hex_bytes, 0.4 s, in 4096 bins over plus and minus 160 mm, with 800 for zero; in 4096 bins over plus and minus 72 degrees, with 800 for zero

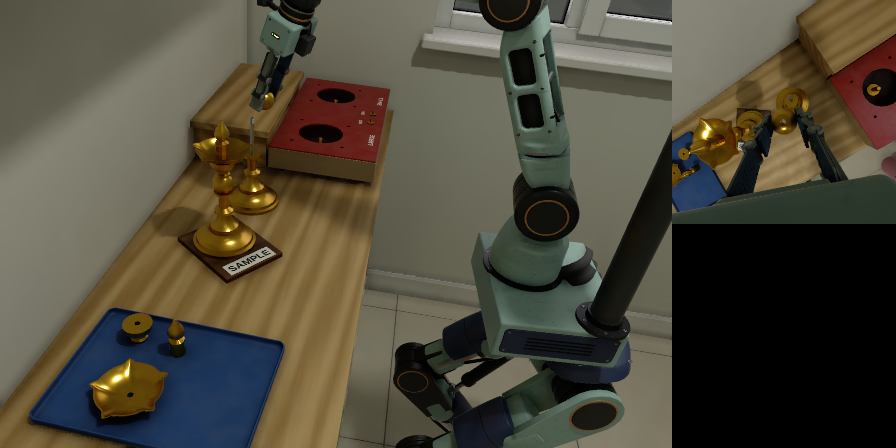R -105 462 1113, -29 94 15, 46 0 89, 39. Base. Camera 739, 5 57 82, 100 -9 0

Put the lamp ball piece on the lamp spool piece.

95C8C199B7FC802805C96800800800
